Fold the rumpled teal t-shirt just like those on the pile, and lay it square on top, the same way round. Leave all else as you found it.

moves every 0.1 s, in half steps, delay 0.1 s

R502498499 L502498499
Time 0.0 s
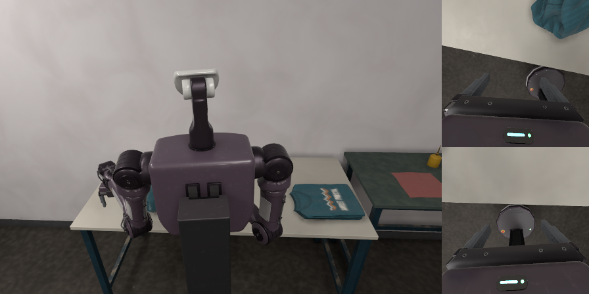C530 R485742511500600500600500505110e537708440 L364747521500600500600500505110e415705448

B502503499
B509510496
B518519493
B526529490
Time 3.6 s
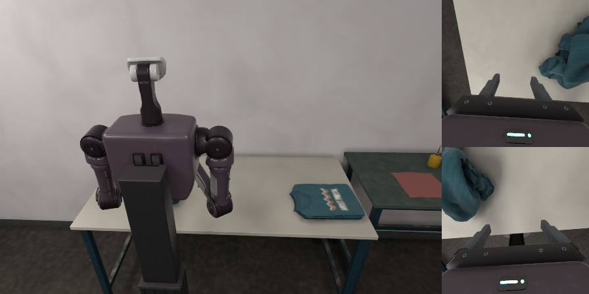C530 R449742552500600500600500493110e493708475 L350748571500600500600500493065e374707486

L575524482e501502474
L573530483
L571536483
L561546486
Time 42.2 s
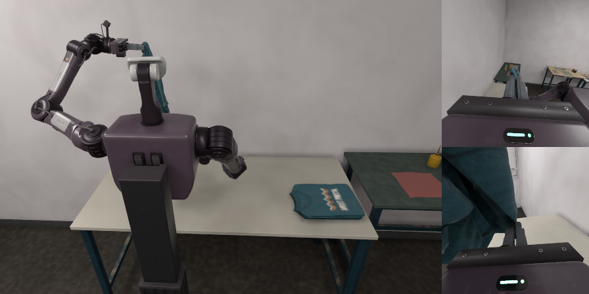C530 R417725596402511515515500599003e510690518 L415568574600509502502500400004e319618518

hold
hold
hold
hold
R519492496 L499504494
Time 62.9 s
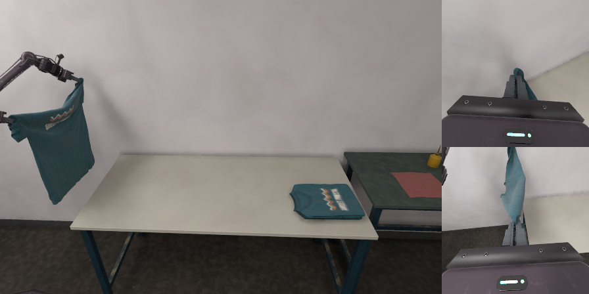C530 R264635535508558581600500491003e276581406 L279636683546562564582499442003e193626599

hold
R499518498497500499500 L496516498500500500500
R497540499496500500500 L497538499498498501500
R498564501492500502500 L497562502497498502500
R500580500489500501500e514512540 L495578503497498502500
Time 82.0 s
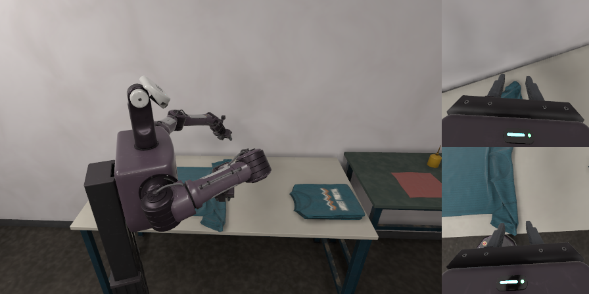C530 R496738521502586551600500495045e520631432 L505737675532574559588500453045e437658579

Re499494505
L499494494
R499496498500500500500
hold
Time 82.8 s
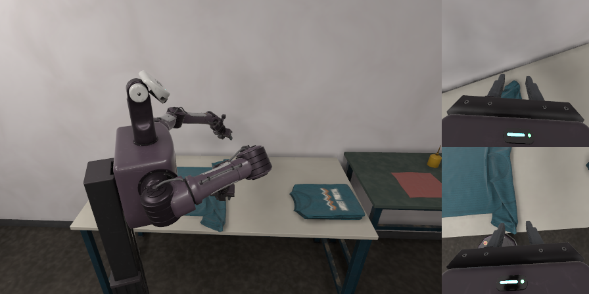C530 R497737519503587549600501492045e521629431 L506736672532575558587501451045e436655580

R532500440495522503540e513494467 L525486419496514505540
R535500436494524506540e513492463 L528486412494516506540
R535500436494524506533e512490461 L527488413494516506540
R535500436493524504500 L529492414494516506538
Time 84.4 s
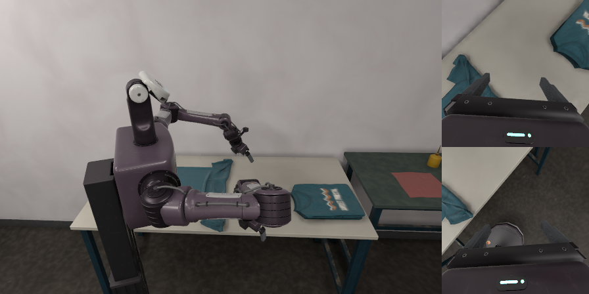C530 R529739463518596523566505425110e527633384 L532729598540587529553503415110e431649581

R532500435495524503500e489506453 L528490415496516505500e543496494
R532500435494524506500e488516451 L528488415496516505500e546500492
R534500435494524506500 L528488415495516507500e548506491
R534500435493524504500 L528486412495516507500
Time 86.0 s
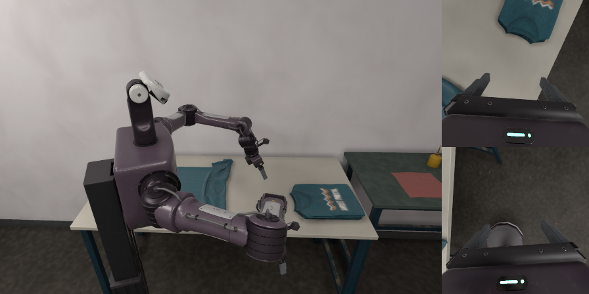C530 R546739431517598505528500404110e520635363 L546724555536593511527500404110e453650575

L498500501
hold
L497498499
hold
hold
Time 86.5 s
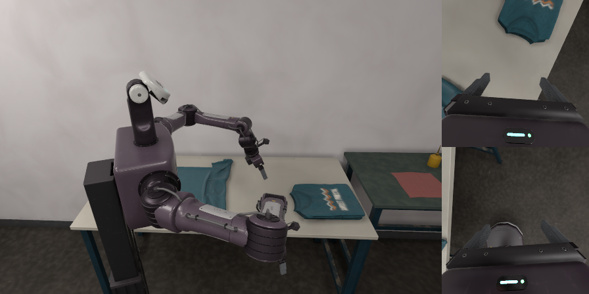C530 R546739431517598505528500404110e520635363 L546724555536593511527500404110e453650575

B501500502
B501501508
B502502516
B503502524
B505503533
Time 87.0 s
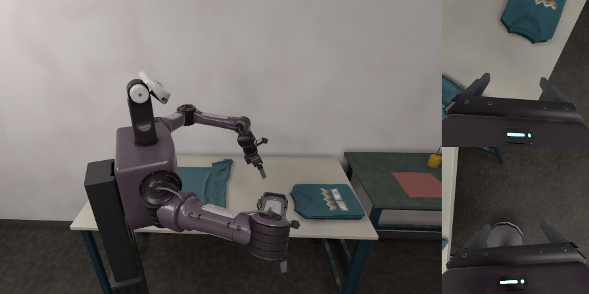C530 R547739434516598505530500405110e523635366 L544724558536593512529501404110e450650577

B506504540
B506505547
B507506554
B508507560
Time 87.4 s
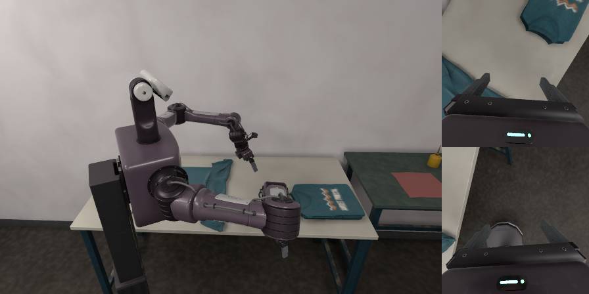C530 R550739451516599507541500409110e533635381 L532724575534593516541501409110e436650581

B508507566
B509507570
B510508575
B510509577
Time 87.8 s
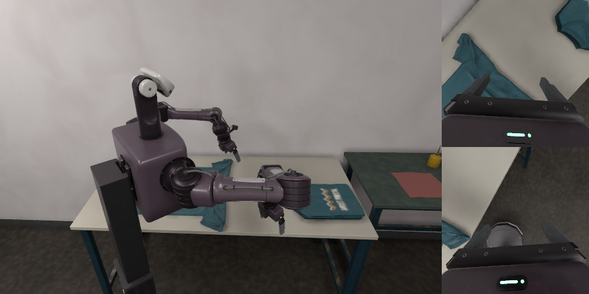C530 R549739481514598510558500419110e547635409 L507724598530593522558501419110e412650586

B510509579
B510509581
B510509581
B510509581
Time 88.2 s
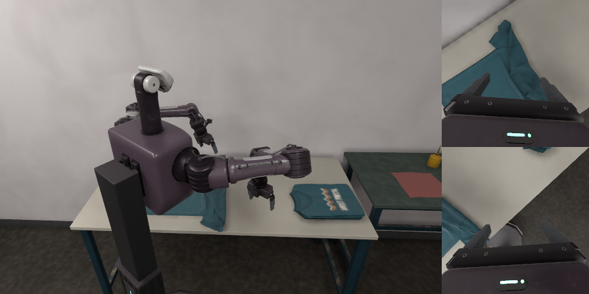C530 R540739516511599513576500435110e556635445 L471724619524593529576501435110e382650584

B510509580
B510508578
B509508575
B509507570
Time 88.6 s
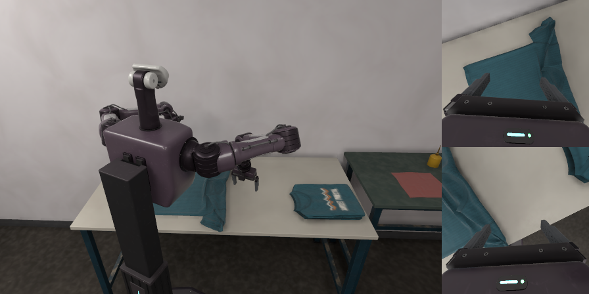C530 R520739551507599516591500459110e554635492 L426724632515593534591500458110e346650572

B509507565
B508507561
B507506555
B506505548
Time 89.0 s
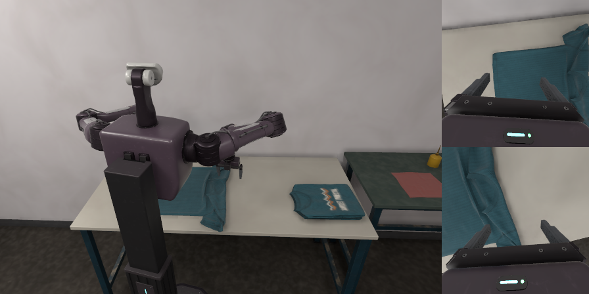C530 R503739570504599517597500475110e548635514 L396724633509593536597500475110e331650563

B505504540
L502498496500500500500 B504503532
B503502525
B502502517
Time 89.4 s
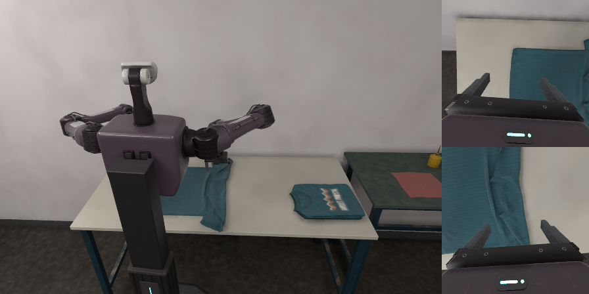C530 R487739583502599517599500489110e539635534 L372724630504593537599500488110e317650551

B501501509
hold
hold
hold
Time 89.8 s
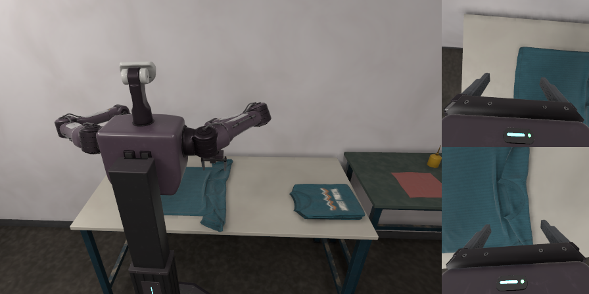C530 R484739585502599517600500491110e538635536 L368724630503593537600500491110e316650549

R501504497 L501502497
R499514498e498516504 L499514498e505516504
R499528498e498530504 L499528498e505530504
R502540499e496538505 L501540497e505538504
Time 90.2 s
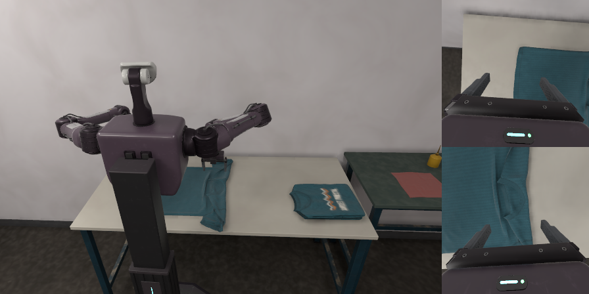C530 R484742585501598517600500491110e538638536 L368727629503593537600500491110e316653550

R502542499e496540505 L501542497e505540504
R501538497e498540504 L501538497e505540504
R501532497e498536504 L501530497e505536504
R500530496e498534504 L500530496e505534504
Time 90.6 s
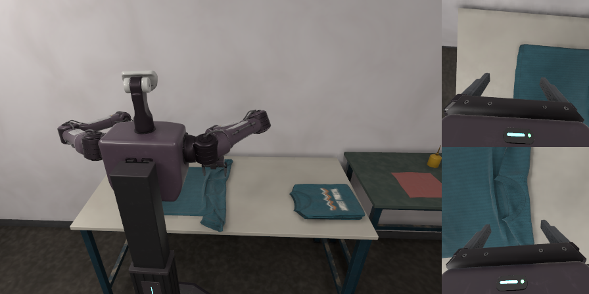C530 R485750585501598517600500491110e538644537 L368735630503593537600500491110e316660550

R501530497e498532504 L500530496e502532503
R501534497e498536504 L501534497e503534505
R501538497e498542504 L502538499e505542504
R501534497e498538504 L500532500e505538504
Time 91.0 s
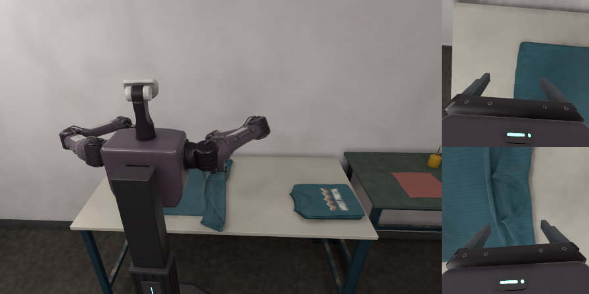C530 R485758585501598517600500491110e538654537 L368744629503593537600500491110e316670550

R502532499e498534504 L499532498e505534504
R501530497e498532504 L501530497e502534503
R501532497e498536504 L501532497e502538503
R499528498e498536501 L501526497e503536505
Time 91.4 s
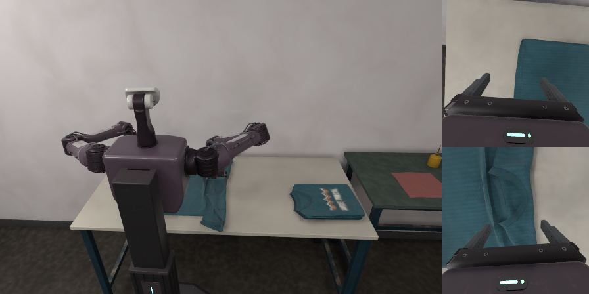C530 R485766585501598517600500491110e538662537 L368751630503593537600500491110e316677550

R499516498e498524501 L501514497e506526506
hold
L501498497
hold
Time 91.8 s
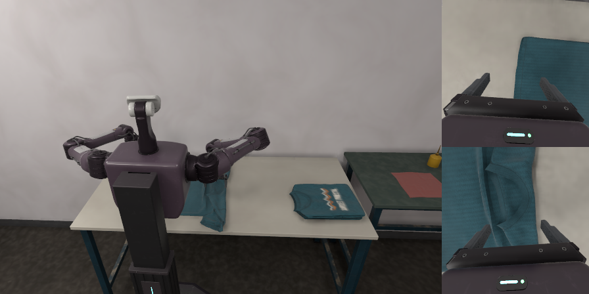C530 R485769585501598517600500491110e538665536 L368754630503593537600500491110e316680550

R501500497
hold
R498500501498500497460
R494502506498500492460
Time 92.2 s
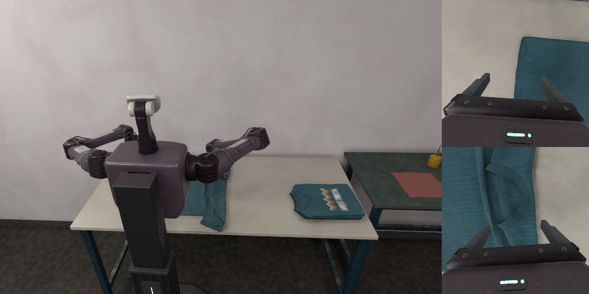C530 R484769585502599517600499491110e537664537 L368754629503593537600500491110e316680550

R489506513497502486460
R486510520493502479460
R483510523490502474460
R481510523490502474465
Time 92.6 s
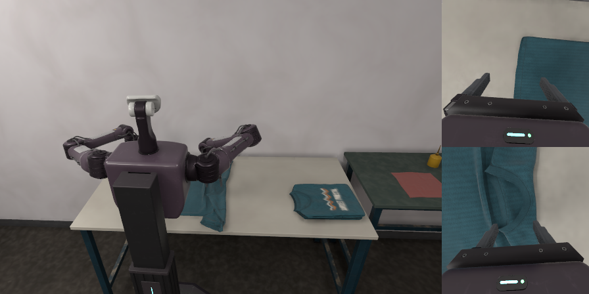C530 R482771589514598512599487491070e529665545 L368754629503593537600500491110e316680550

R481510523492500474500
R482510522492500474500
R484510521491502473500
R482508522491502473500
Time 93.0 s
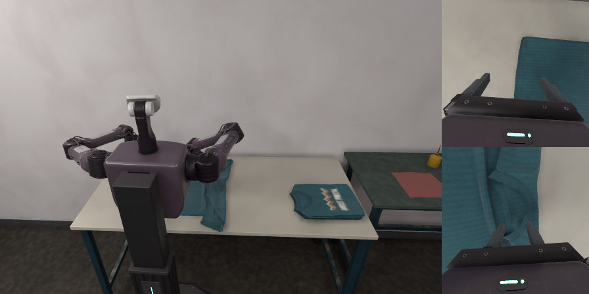C530 R477774595536593504593464491040e504669559 L368754630503593537600500491110e316680550

R481508523491502475500e388522525
R481506523491502475500e380524516
R483504519493500476500e386526505
R487502514495500482500e407520495
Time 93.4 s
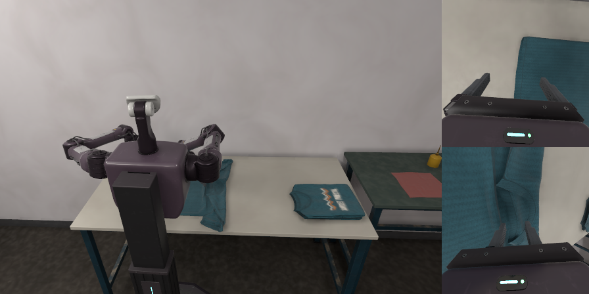C530 R473775600553585497584447494040e480673562 L368754630503593537600500491110e316680550

R493500508497500490500e437514495
hold
R503498498502500499500
hold
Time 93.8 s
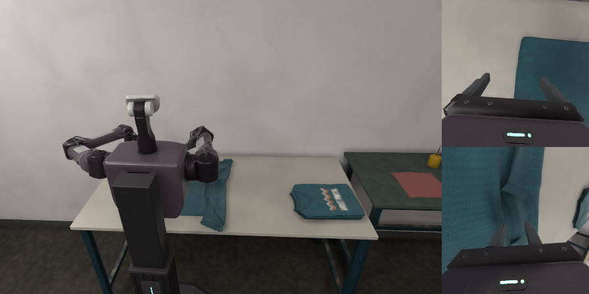C530 R472776602557582496582443494040e473674562 L368754630503593537600500491110e316680550

hold
hold
hold
hold
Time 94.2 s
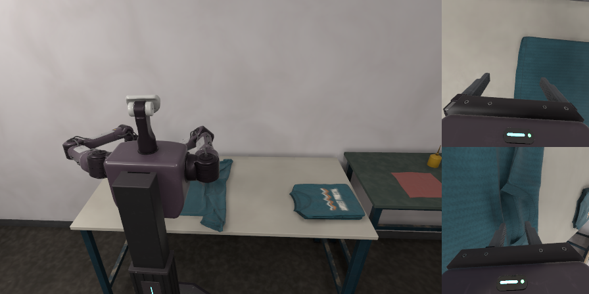C530 R472776602557582496582443494040e472674562 L368754630503593537600500491110e316680550

hold
R507506496
R514514497
R519518496
R517516497
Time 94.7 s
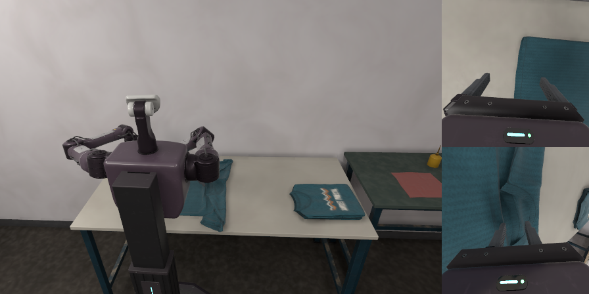C530 R473778601557582496582443494040e474676562 L368754630503593537600500491110e316680550

R510510497
hold
hold
hold
R503500498
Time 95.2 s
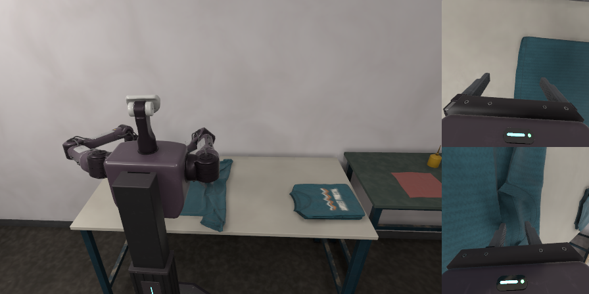C530 R475780601557582496582443494040e474677562 L368754630503593537600500491110e316680550

R503502498
R502504496
R502506496
R502508496
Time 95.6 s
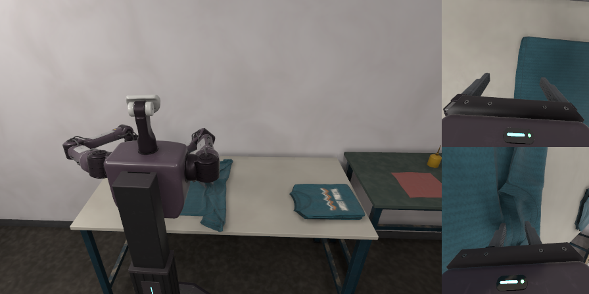C530 R475780601557582496582443494040e474677562 L368754630503593537600500491110e316680550

R502508496
R501508497
R501508497
R502498496
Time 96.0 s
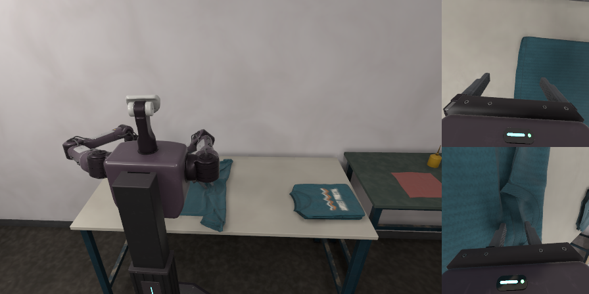C530 R475782601557582496582442494040e473679561 L368754629503593537600500491110e316680550

hold
hold
hold
R501498497
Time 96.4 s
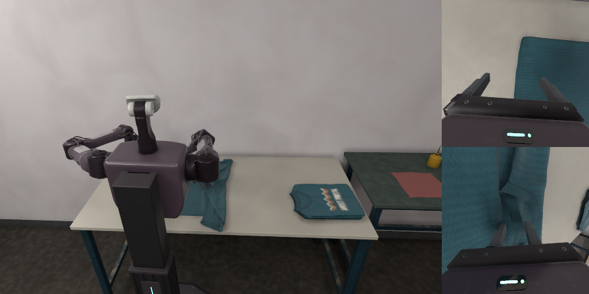C530 R475782601557582496582443494040e473679561 L368754630503593537600500491110e316680550

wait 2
R503500498500500504515
R505502497500500512500
R508502498501500518500
R509504500503500521500
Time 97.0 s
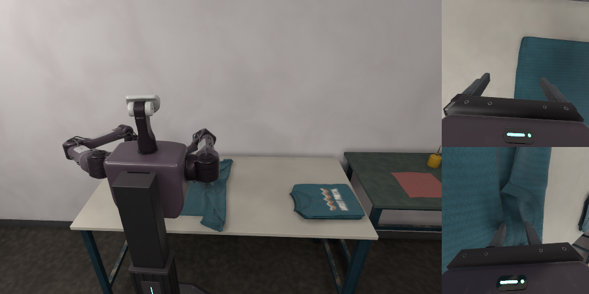C530 R475782602554584496584446494040e476678562 L368754630503593537600500491110e316680550

R509504500501500522500
R505508497500500523500
R504508495500500523500
R504506495502500524500
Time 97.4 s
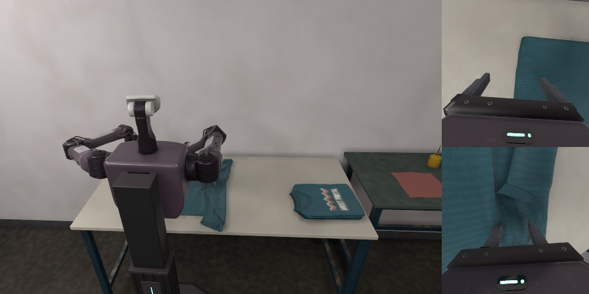C530 R476783602540592497592460494055e489673562 L368754629503593537600500491110e316680550

R504506495502500524500e564508487
R504506495501500522500
R505506497501500522500
R505506497501500522500
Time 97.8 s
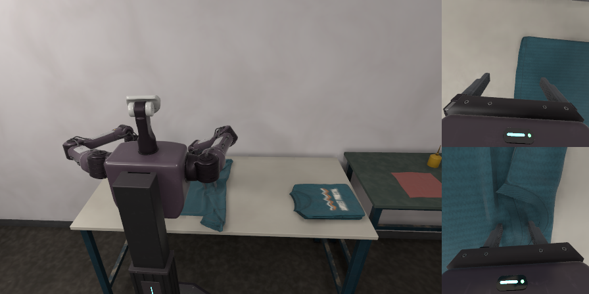C530 R477784602523597498597477493055e503673559 L368754630503593537600500491110e316681550

R503506498501500518500
R502504499501500513500
hold
hold
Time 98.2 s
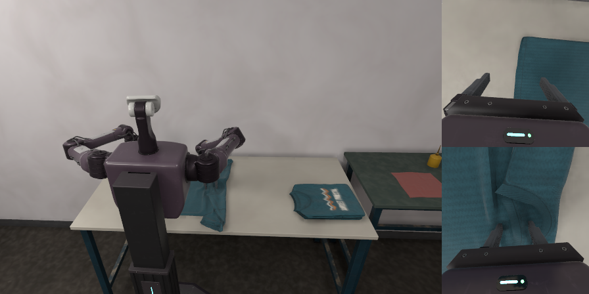C530 R477785602509600499599491493055e511674556 L368754630503593537600500491110e316681550

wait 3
R502500496
hold
R503500498
hold
hold
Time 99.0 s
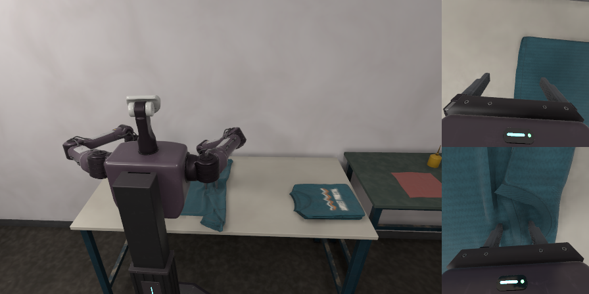C530 R478786602508600499599491493055e512674556 L368754630503593537600500491110e316681550

hold
R496502498500500504490
R489502497501500506490
R486502496501500506490
R489502497500500504500
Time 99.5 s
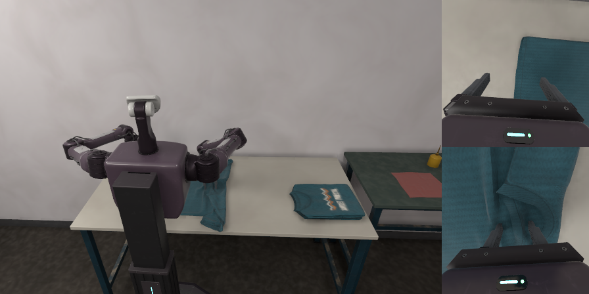C530 R476786602505600500600495493054e513674555 L368754630503593537600500491110e316681550

R494500497500500504490
hold
R501500497500500500500
hold
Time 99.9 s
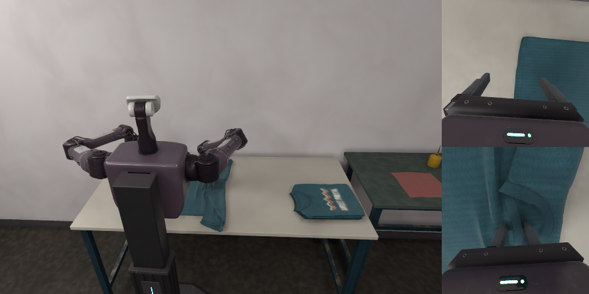C530 R475786602503600500600497493037e514675555 L368754630503593537600500491110e316681550

hold
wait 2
R496500498500500500490
R491500500
R488500500
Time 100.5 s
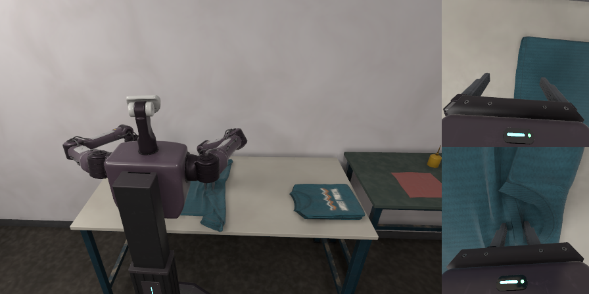C530 R474786602503600499600497493037e512675555 L368754630503593537600500491110e316681550

R488500500
hold
R499500498502500499497
hold
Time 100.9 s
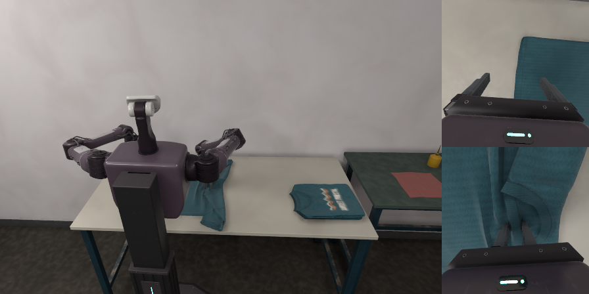C530 R472786602503600499600497493025e511675556 L368754630503593537600500491110e316681550

hold
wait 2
R502492499498500501500
R502484499498500501504
hold
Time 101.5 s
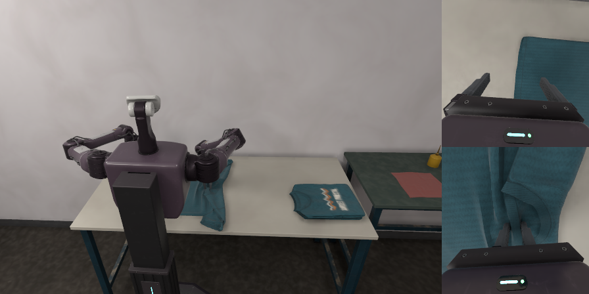C530 R472785602503600499600497493025e512674556 L368754630503593537600500491110e316681550

hold
R501498497
hold
R501498497501500502497
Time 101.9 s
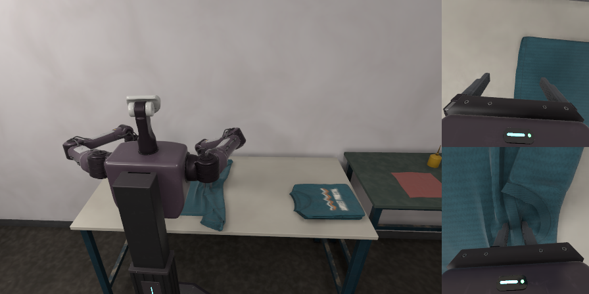C530 R472784602503600499600497493029e512674556 L368754630503593537600500491110e316681550

hold
hold
hold
hold
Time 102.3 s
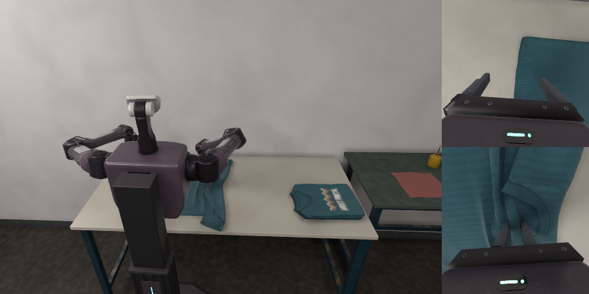C530 R472784602503600499600497493026e512674556 L368754630503593537600500491110e316681550

hold
R501496497
R501492497
hold
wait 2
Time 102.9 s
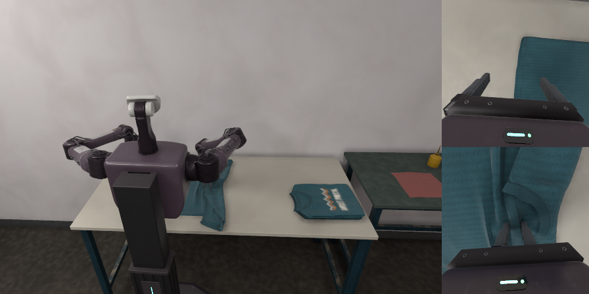C530 R472783602503600500600497493026e512674555 L368754630503593537600500491110e316681550

R502498499500500500474
hold
hold
hold
hold
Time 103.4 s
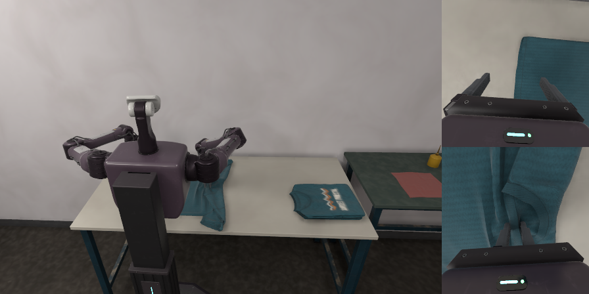C530 R472783602503600499600497493007e512674555 L368754630503593537600500491110e316681550

hold
hold
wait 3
R508488498
R514476497e505482501
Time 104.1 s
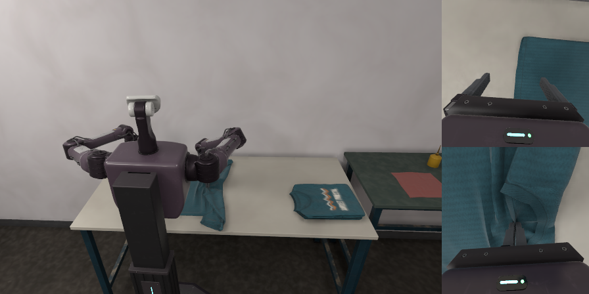C530 R472782602503600499600497493002e513673555 L368754630503593537600500491110e316681550

R519470496
R518472495
R511484496
R505494497
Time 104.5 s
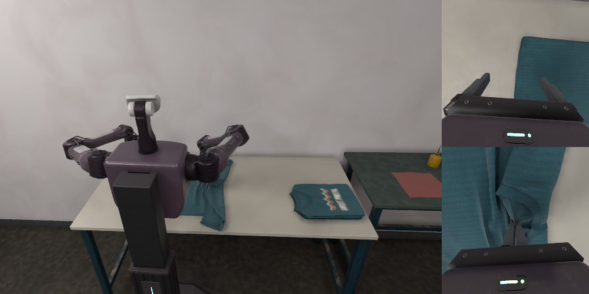C530 R476777602503600500600497493002e516669554 L368754629503593537600500491110e316680550

hold
hold
hold
R501498497
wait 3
R510490497
